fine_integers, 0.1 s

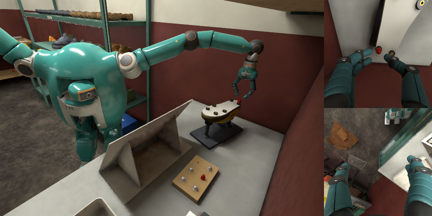R 365 -306 468, 0 0 -100, 0 100 0, 126, tips 0 -75 146, 12 74 147, -12 74 147. L 98 829 236, 3 1 -100, -70 -71 -3, 27, tips 0 22 146, 12 -22 147, -12 -22 147. Base. Camera 850 334 600, -86 8 -51, 7 100 4
36489,-30584,46752,5,31402,-12,12610,0,-7489,14558,1152,7363,14674,-1152,7363,14674,9751,82887,23613,-28843,11871,-423,2674,0,2225,14552,1151,-2158,14683,-1152,-2160,14688,0,0,0

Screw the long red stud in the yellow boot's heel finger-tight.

36473,-30590,46756,4,31402,-1,12610,0,-7487,14559,1151,7360,14675,-1152,7360,14675,9750,82932,23641,-29468,10800,-81,2651,0,2207,14548,1151,-2208,14658,-1152,-2151,14692,2,-3,1
